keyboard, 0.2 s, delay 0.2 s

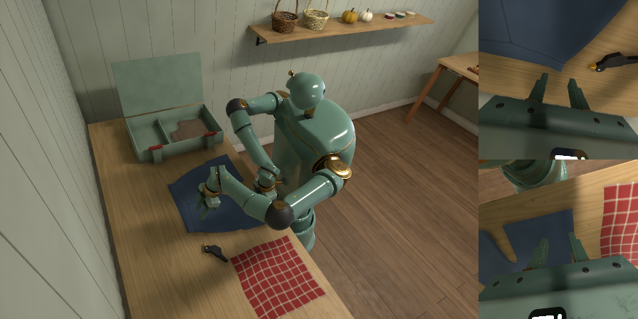R 198 993 740, 5 100 3, 46 0 -89, 40. L -66 995 677, -32 93 -17, 46 0 -89, 40. Base. Camera 1103, 7 70 71, 100 -10 0

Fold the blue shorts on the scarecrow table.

R> d7 f31 s10 L> a10 f30 s9 k1 j1
